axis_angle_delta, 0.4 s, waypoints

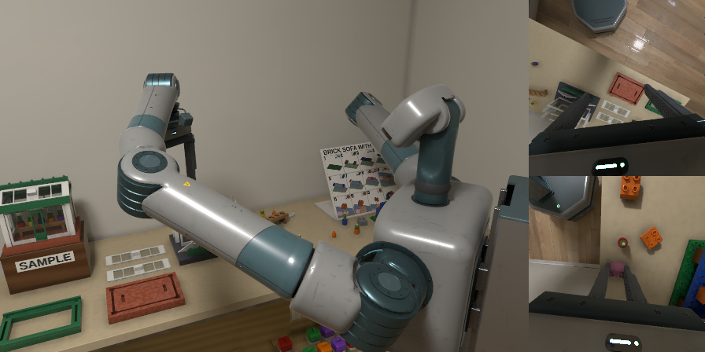R 157 -651 819, 0 0 -100, 79 -61 0, 31. L 668 82 1164, 0 0 -100, 0 100 0, 128. Base. Camera -84 763 1561, 53 -77 -35, -83 -55 -2

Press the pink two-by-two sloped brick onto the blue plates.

right position: 1.4 -0.6 5.4; rotation: -0.01 -0.01 1.00 7.2; gripper: 2.1
left position: 0.0 0.0 0.0; rotation: -0.56 -0.29 0.77 0.1
base: 0.0 0.0 0.0
